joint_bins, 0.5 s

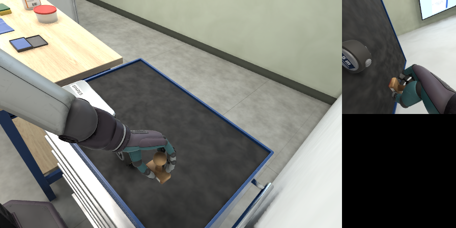R joints -36 52 19 97 9 -17 -68, 451 478 89, 52 5 -85, 0 100 6, 25, tips 15 27 124, 21 67 126, 4 68 125, -12 61 122, -28 63 109. Torso joints 880. Camera 649 261 573, -45 54 -71, 69 71 10

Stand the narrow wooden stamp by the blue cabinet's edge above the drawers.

133 158 130 117 112 113 130 28 128 128 128 128 128 128 128 128 128 128 128 128 128 128 128 128
